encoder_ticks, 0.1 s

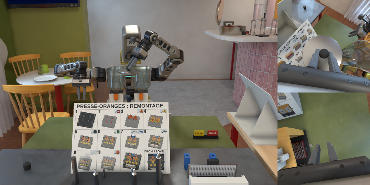R joints 129 75 -104 125 99 -93 49, 378 -300 221, 30 0 -96, 0 -100 0, 22. L joints 127 22 -87 61 128 -83 -20, 503 22 446, 22 -59 -78, -94 -34 -2, 27. Torso joints 234. Base. Camera 1909 116 762, -95 -3 -31, -3 100 -2
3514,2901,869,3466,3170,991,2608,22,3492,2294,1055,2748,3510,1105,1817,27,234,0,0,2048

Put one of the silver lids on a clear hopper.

3514,2902,869,3467,3171,991,2608,22,3518,2245,1094,2746,3546,1068,1823,18,234,0,0,2048
